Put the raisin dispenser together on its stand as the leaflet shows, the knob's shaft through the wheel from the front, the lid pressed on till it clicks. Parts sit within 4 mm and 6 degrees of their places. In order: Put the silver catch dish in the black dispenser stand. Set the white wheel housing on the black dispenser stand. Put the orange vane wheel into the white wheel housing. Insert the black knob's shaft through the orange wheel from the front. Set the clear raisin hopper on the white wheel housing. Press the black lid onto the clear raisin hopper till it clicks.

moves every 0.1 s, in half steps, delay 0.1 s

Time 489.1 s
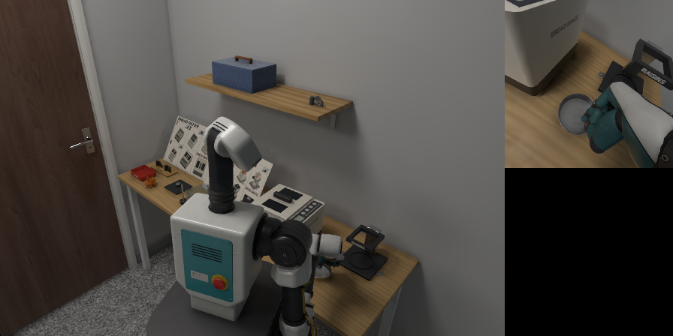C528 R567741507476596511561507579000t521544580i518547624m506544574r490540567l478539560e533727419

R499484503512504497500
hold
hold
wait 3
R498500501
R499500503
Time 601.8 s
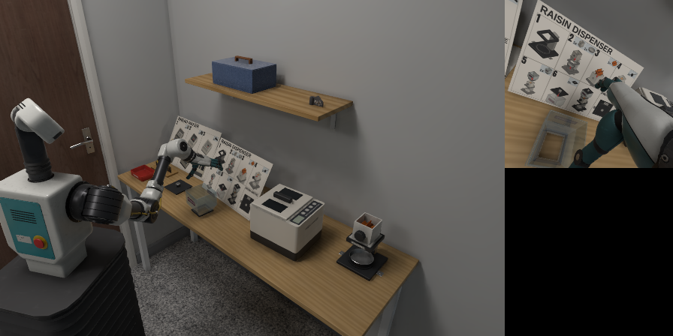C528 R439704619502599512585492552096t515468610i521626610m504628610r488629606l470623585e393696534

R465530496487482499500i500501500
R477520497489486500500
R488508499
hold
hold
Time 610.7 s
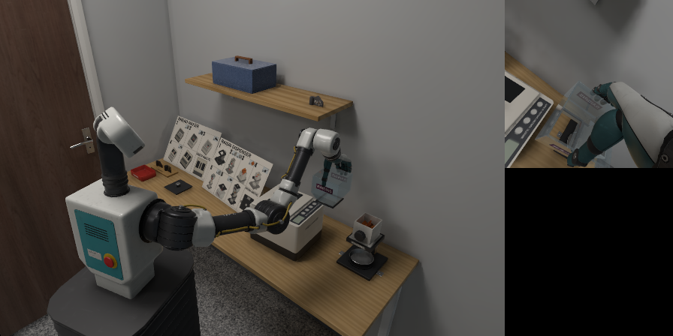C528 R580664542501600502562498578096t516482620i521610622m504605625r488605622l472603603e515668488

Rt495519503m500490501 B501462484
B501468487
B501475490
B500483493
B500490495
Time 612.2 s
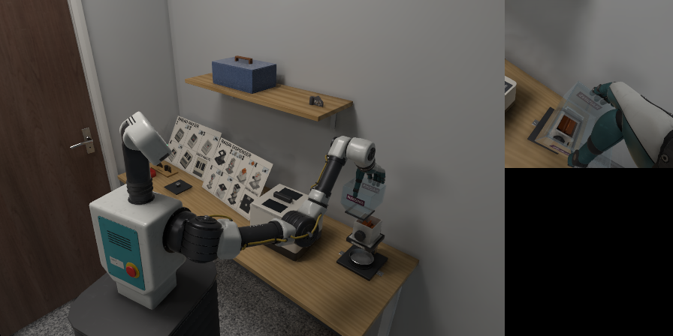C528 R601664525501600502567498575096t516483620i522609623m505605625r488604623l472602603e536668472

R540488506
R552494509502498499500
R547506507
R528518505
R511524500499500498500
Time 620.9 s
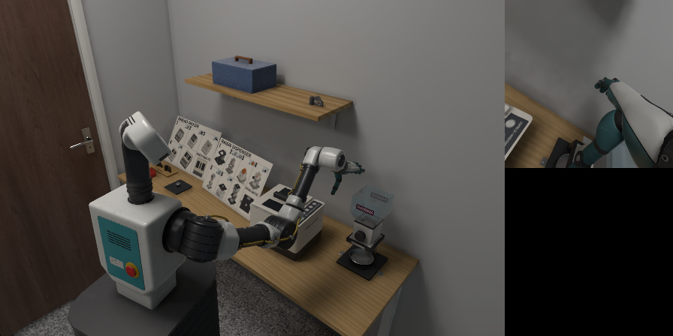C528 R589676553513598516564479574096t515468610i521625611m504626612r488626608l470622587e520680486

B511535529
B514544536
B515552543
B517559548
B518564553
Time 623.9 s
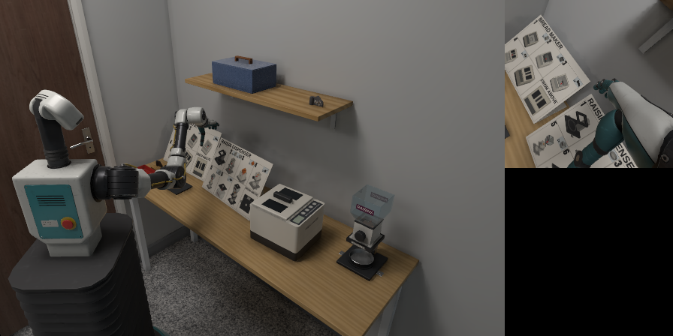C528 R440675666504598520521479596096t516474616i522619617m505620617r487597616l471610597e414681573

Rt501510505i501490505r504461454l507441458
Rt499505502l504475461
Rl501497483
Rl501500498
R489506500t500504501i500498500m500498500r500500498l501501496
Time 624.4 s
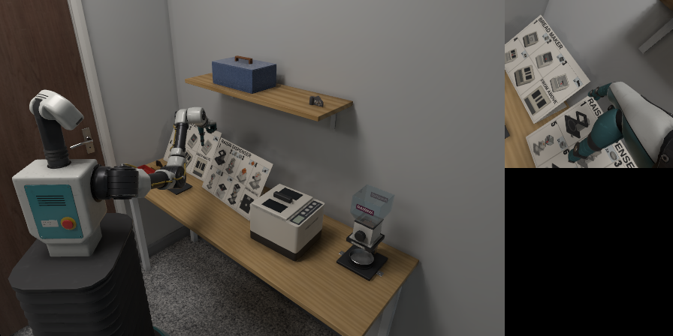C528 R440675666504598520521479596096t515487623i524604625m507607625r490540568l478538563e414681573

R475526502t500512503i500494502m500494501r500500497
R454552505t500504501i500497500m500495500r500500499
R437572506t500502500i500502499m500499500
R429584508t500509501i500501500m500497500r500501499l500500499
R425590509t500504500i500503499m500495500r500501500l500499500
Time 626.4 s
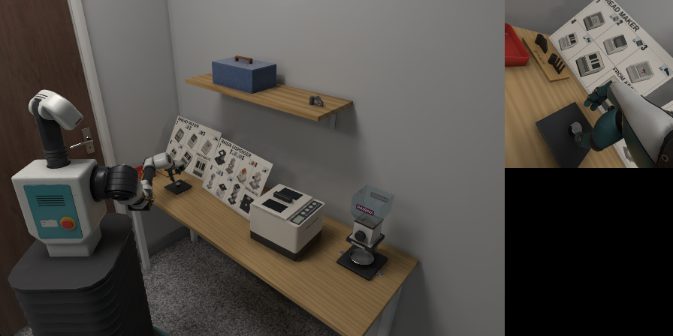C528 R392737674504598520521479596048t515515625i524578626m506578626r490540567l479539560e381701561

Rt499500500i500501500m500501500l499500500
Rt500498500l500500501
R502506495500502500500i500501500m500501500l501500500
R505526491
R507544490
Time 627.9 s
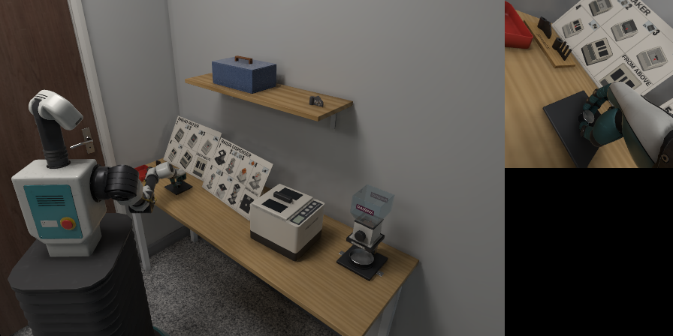C528 R394750672504598520521479595021t516532622i523568624m506569624r490540563l479539557e382703560

Rt501511497r500500497
Rt501512497i499491499m499491498r500500497l500500498
Rr500501497l500500498
Rt501513496i499491498l500500498
Rt501515495i499490497m500490497r500501498l500501498
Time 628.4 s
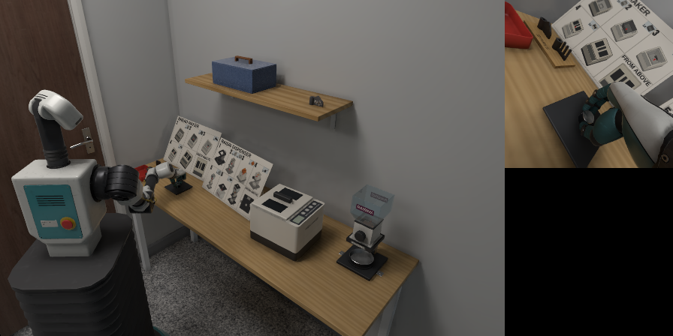C528 R394750672504598520521479595019t516532623i523566625m506567625r490541558l479540552e382703559

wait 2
R498476496i499491498r499501499l500501499
R499450498
R507418497504498500500
R517402494506494499500
R532390488508492499500
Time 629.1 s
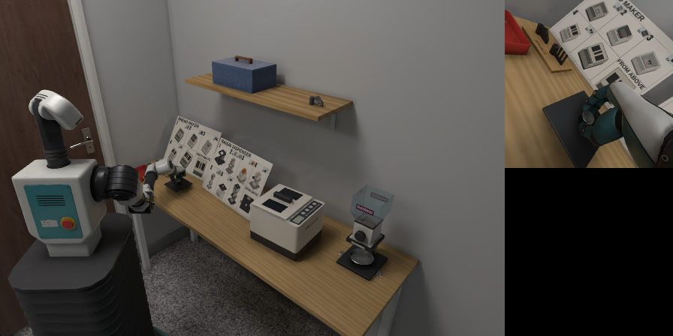C528 R394742672504598521521479595019t516532623i524565625m506566625r490542556l478542551e382704559

R540384487508488499500
R542382486510488498500
R543380488511486500500
R540382487513488499500
R540382487513486499500
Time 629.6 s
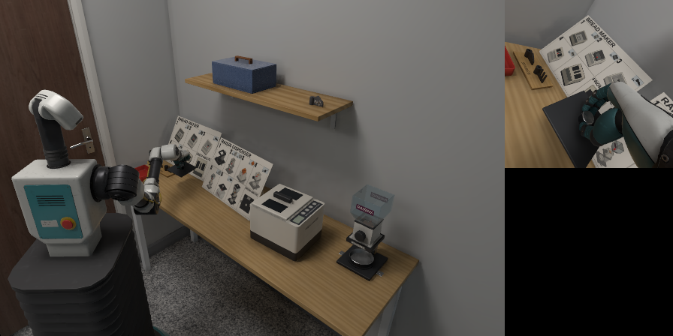C528 R404714670502596529511470595019t516532623i524565625m506566625r490542556l478542551e391704560

R539380485513486499500
R539378485511486500500
R538382487511488500500
R534388489510490498500
R528408490508492499500
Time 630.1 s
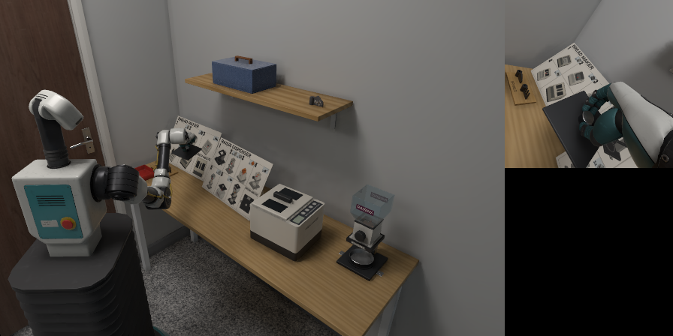C528 R413689667500592538502462592019t516532623i524565625m506566625r490542556l478542551e400699563

R519432489506492499500
R510462493
hold
R499494498
hold
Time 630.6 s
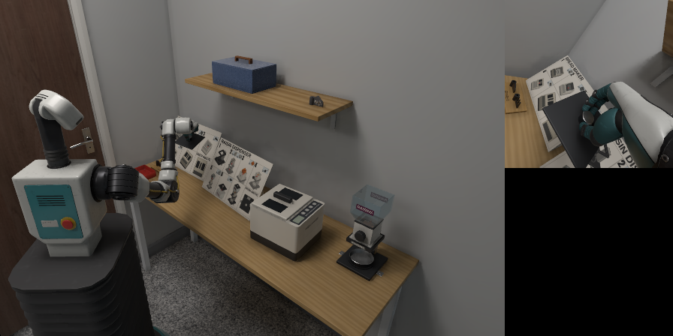C528 R417675666498591542497458591019t516532623i524565625m506566625r490542556l478542551e407694566

hold
B500499499
B498496497
B496490493
B494485488
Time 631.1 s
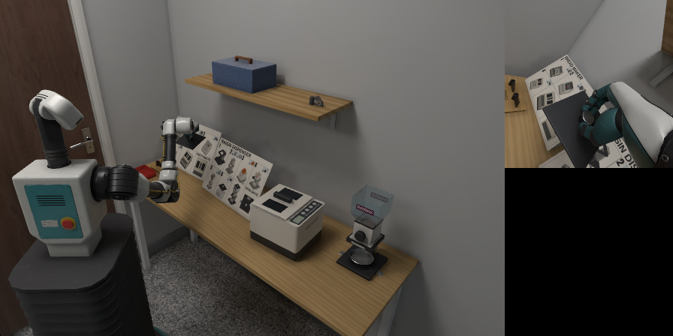C528 R419676666499591542497458591019t516532623i524565625m506566625r490542556l478542551e408694566

B492479484
B490475481
B489470477
B487466474
B485463471
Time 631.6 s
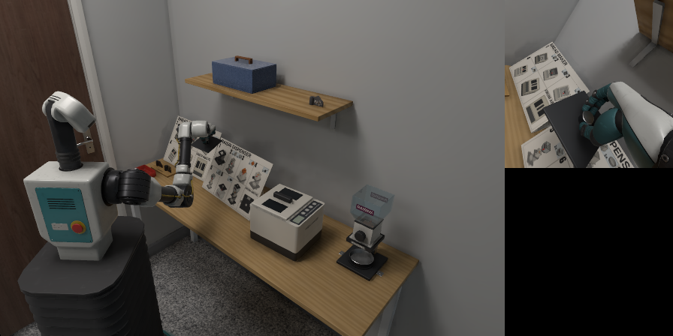C528 R443675656502591542504458591019t516532623i524565625m506566625r490542556l478542551e424694558

B483459468
B482456465
B482455464
B481452463
B480451462
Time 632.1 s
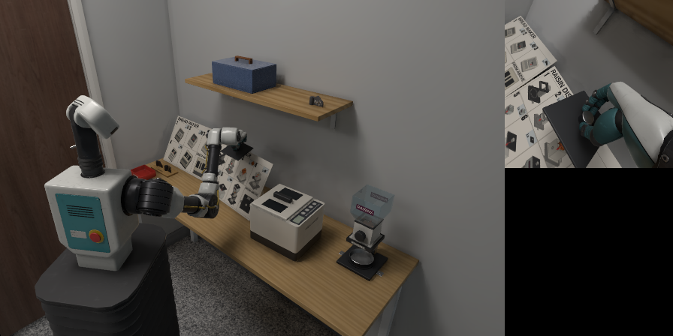C528 R489675631507591541516458589019t516532623i524565625m506566625r490542556l478542551e458694536

B479451461
B479451461
B480450462
B481452462
B481453463
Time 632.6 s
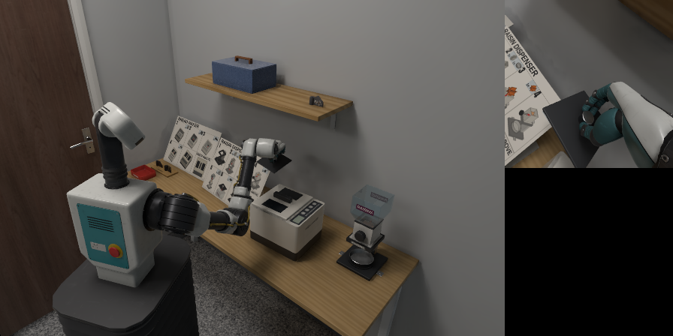C528 R527675603512591540527458587019t516532623i524565625m506566625r490542556l478542551e482694515

B482456465
B483459468
B484461470
B486465473
B488469475
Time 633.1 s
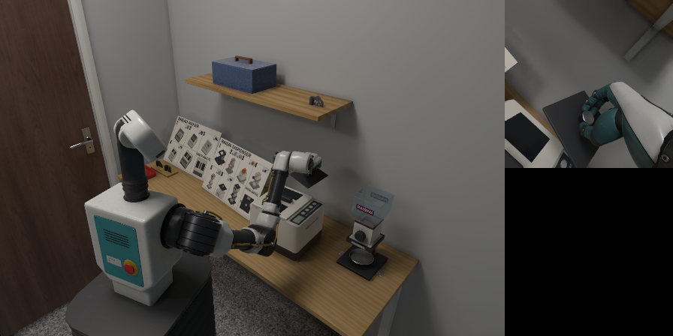C528 R563675570517591538537458583019t516532623i524565625m506566625r490542556l478542551e509694485

B489473479
B492478483
B494483487
B496488491
B497494495
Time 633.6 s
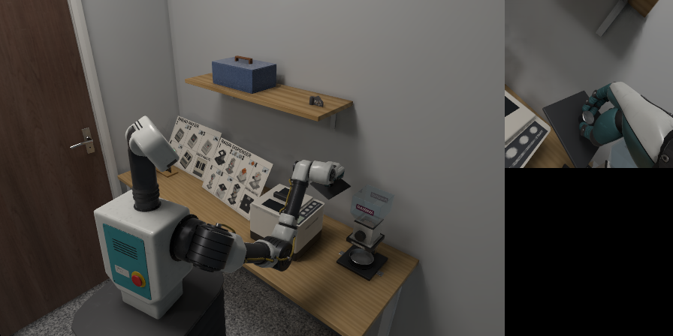C528 R578675554519591537542458580019t516532623i524565625m506566625r490542556l478542551e519694473

hold
hold
hold
hold
hold
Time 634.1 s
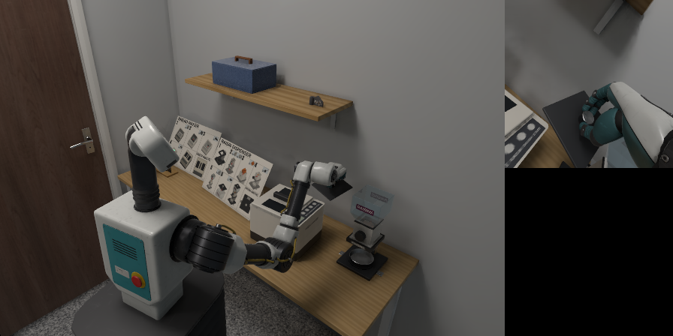C528 R578675553520591537542458580019t516532623i524565625m506566625r490542556l478542551e520694471

hold
hold
hold
R507468506497494499500
R517440510495488498500
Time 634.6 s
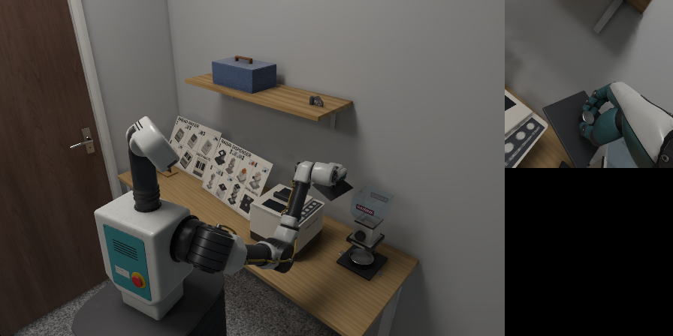C528 R579675552519591537542458580019t516532623i524565625m506566625r490542556l478542551e520694471

R533416505492484497500
R541418495488484497500
R548424481486486498500
R551436471487488499500
R560444453486488502500
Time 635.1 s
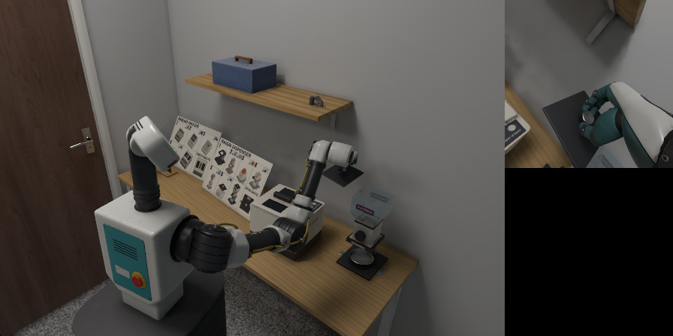C528 R590658551517594530531466589019t516532623i524565625m506566625r490542556l478542551e531673476

R573446437484488503500
R577452422484488507500
R575458412486488508500
R562472413490488511500
R550484421493488510500
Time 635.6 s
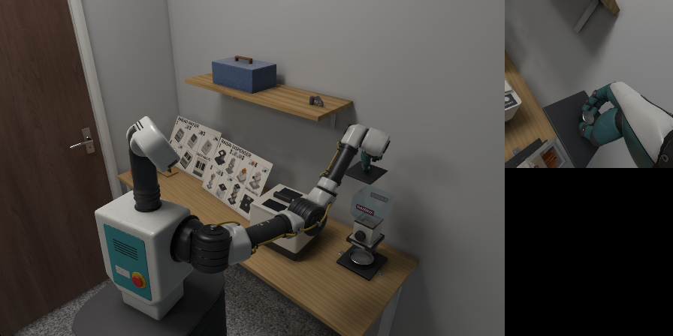C528 R606649535509597520524478595019t516532623i524565625m506566625r490542556l478542551e541655471

R529508448497492508500
R511526475
R498526495
hold
hold
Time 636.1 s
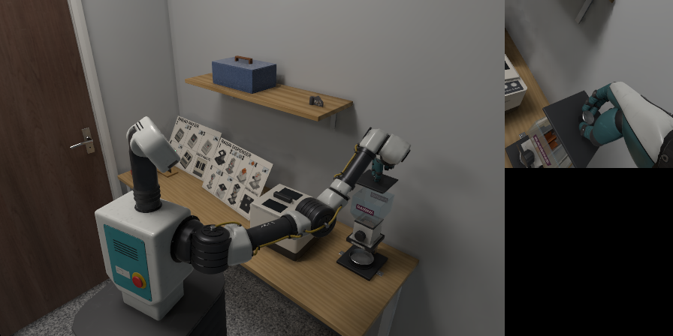C528 R611653526504598519520481596019t516532623i524565625m506566625r490542556l478542551e546651464

hold
hold
hold
R497514499494500501500
R498532501488500499500
R497546503485500500500
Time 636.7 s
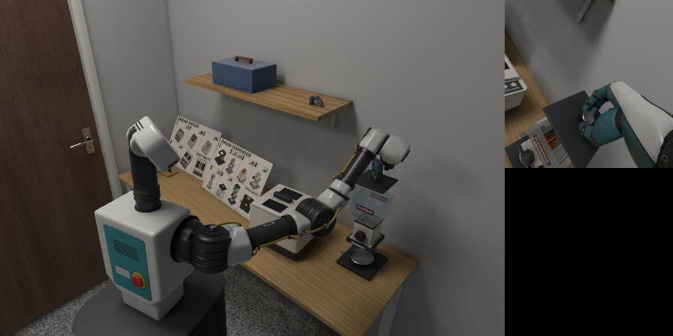C528 R612654526504599517520483596019t516532623i524565625m506566625r490542556l478542551e546651465

R497544503485500500500
R498536501489500500500t502516495r500501499
R499524498493500499500
R498518496
R497514497
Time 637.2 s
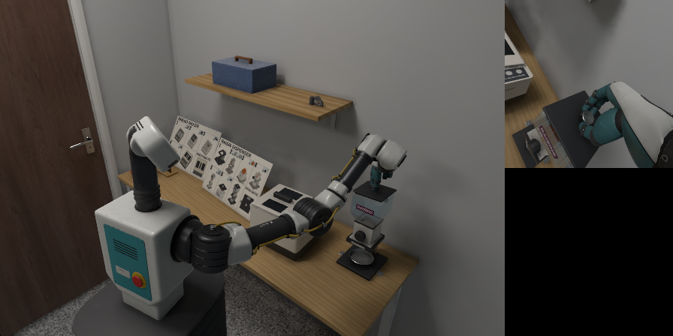C528 R612664526504600507520492598019t516531623i524565625m506566625r490543556l478542551e544653466

R495510498
hold
R495496502
R496496506
R494496511
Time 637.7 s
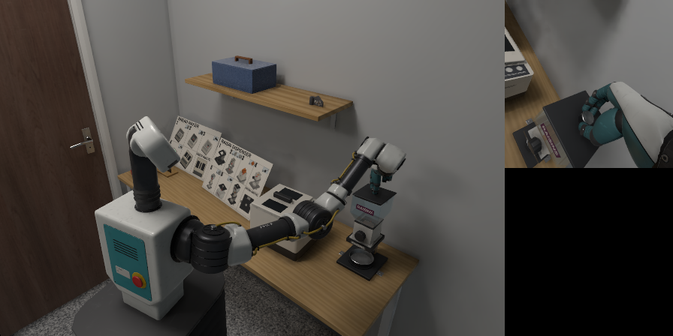C528 R612666526504600507520492598019t516531623i524565625m506566624r490543556l478542551e544654466

R494498511
R496500506504500500500
R497502499508500499500
R498506495513500499500
R497508493513500501500
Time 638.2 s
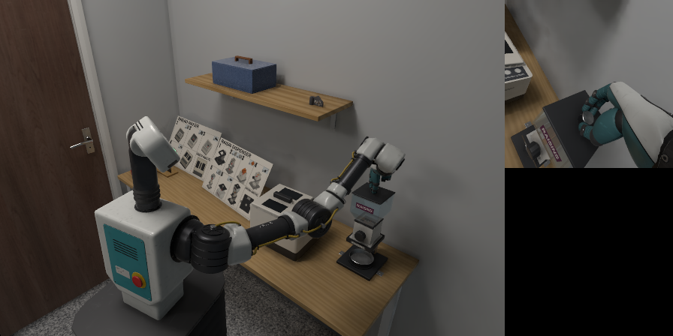C528 R612667528504599509520490597019t516531623i524565625m506566624r490543556l478542551e544655466

R495508489
R495508489505500502500m501493498
hold
R498506495
R497506497500500500500
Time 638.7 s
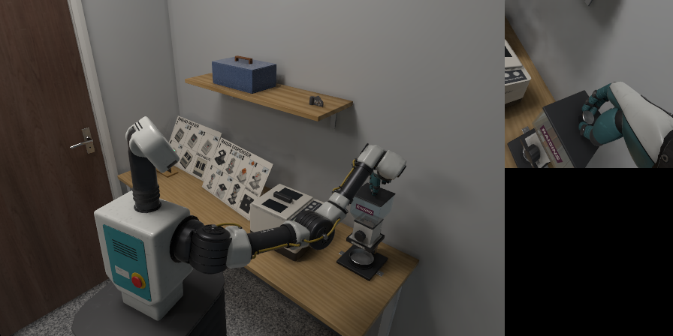C528 R612667527504599517520483596019t516532623i524565625m507566625r490543556l478542551e546661462

hold
R497506497
hold
R497510497
R497518497
R497526497
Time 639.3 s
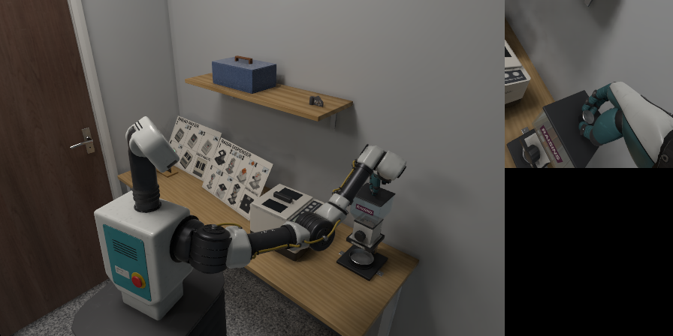C528 R612667527504598517520482596019t516532623i524565625m507567625r490543556l478542551e546662461

R498532496
R499538498t500514496i498490497m499490497
R500546500
R500548500
R501548502
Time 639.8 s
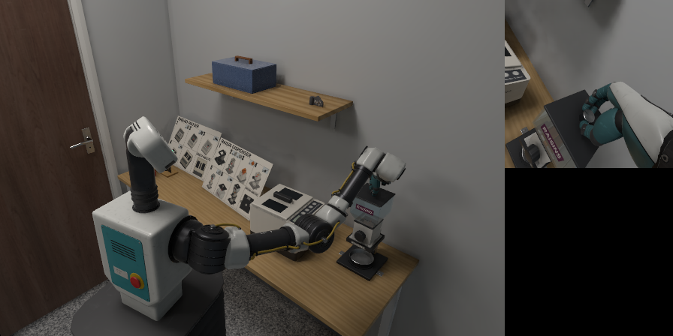C528 R612668526505598518520481596018t516535622i524567625m506569626r490543556l478542551e546663460

R502540504
R500528504
R500514504
R500500504
R499494503
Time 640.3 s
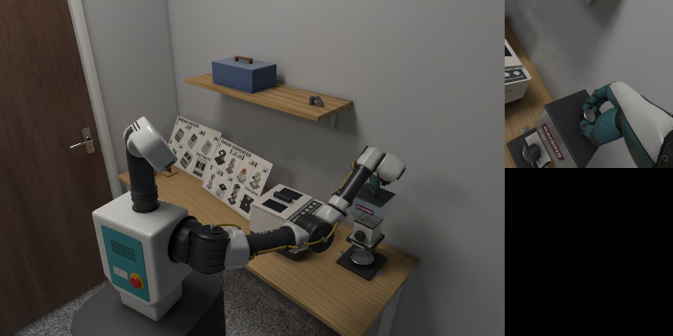C528 R612668526504598517520482596018t516534622i524567625m506568626r490543556l478542551e546662461

Ri499490497m500490496
R497496499
hold
Ri499492498m499492497
hold
R497492499
R497488499t501515495m500492497
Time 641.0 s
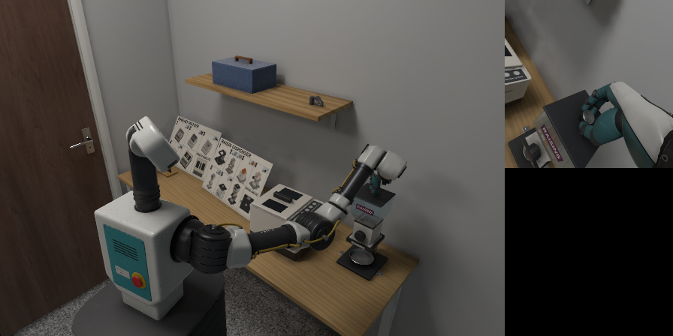C528 R612668526503599516520483596018t516533623i524565625m506567625r490543556l478542551e546661461

hold
R496488500
hold
hold
hold
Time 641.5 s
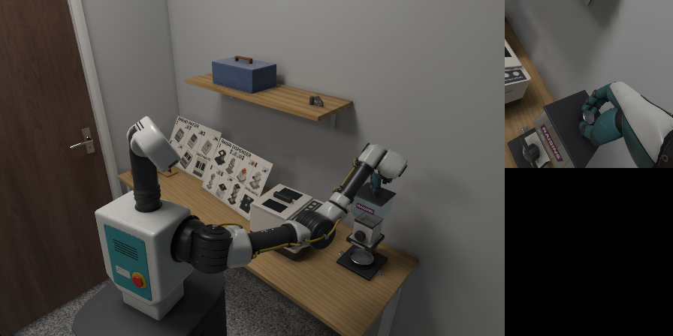C528 R612667526503599516520483596019t516533623i524565625m506567625r490543556l478542551e546660462

Rt501516494
hold
R496500500
R497506497
R497508497
hold
R497502499t500508498i499496499m500496499
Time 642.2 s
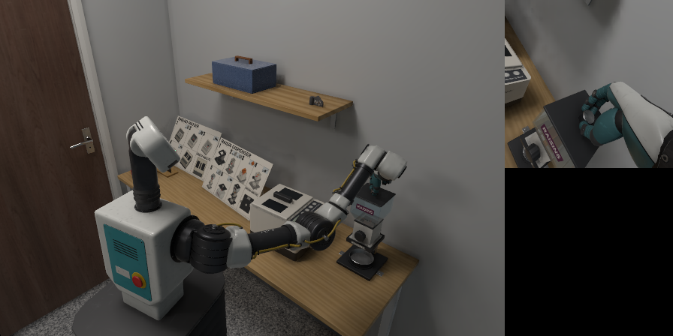C528 R612668526504599516520483596018t516533623i524566625m506567625r490543556l478542551e546661461

Rt500499500i499500500m500499500
R497498499t500498500i500502500m500502500
R499494498t500496500i500504500m500504500
R497476499t499489501i500510500m500510500r500499502l500499501
R496450500t499486501i500510499m500508499r500498506l501497503
R477432493t499490501i500506500m500504500r500499504l501498505
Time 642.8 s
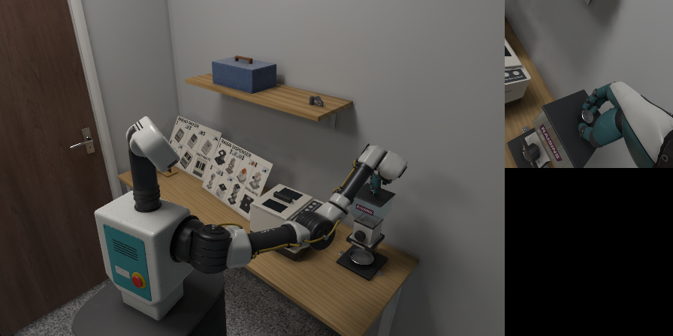C528 R613667526503599516521483596029t516528623i524571626m506572626r490542556l478541551e546660462

R448430477i500501500r500499503
R425442464r500499505l500500502
R412458454l500500502
R415470457r500500504
R432480465l500500502
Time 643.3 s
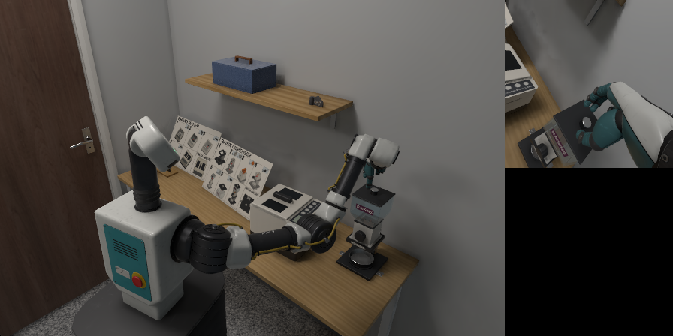C528 R599653520505598517521483596044t515518624i524576625m506576626r490540564l478539557e547666456

R455486478
R476492491l500500502
hold
Rl501500501
R497496497
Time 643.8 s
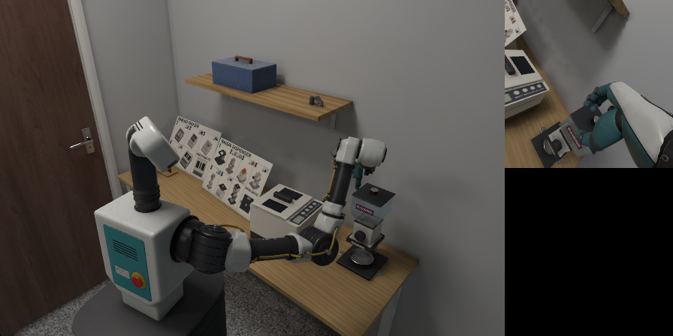C528 R592651516504599517521483596044t515518624i524576625m506576626r490540566l478539559e548669454

hold
hold
hold
hold
hold
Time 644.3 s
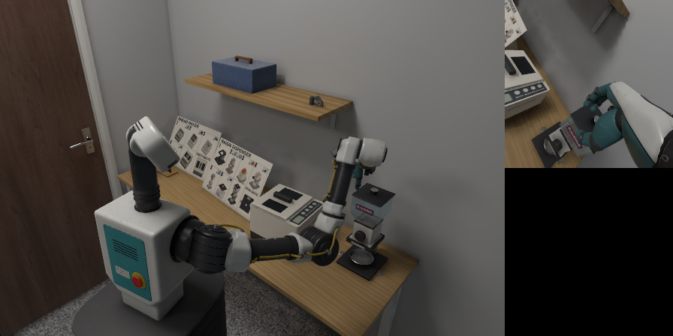C528 R592651516503599516520483596044t515518624i524576625m506576626r490540566l479539559e548669453

hold
hold
hold
hold
hold
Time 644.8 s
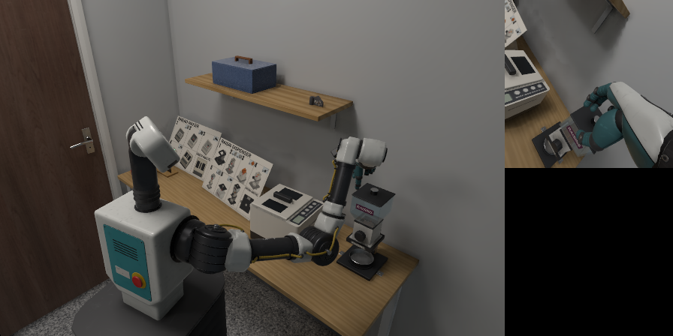C528 R592651516503599516520483596044t515518624i524576625m506576626r490540566l479539559e548669453

done
